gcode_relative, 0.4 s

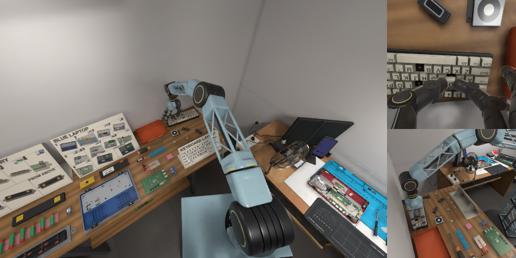R 912 282 64, -1 0 -100, -35 94 1, 9, tips 0 -19 175, 30 94 176, 0 13 177, -30 103 173. Camera 16 197 956, 63 -5 -77, -8 -100 0

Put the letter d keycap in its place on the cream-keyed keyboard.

G91 G1 X-0.3 Y1.0 Z-5.5 A0.0 B0.0 C-0.4 S0.0
